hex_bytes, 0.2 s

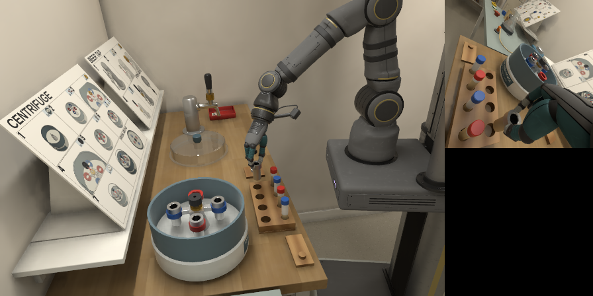R 54 456 753, 0 100 0, -65 0 -76, 14, tips 13 21 104, 13 57 105, 6 37 53. Base. Camera 563, -4 47 88, 100 9 0

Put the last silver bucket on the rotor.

7FB8206D9800800800FEC800800800800800800800800800800800800
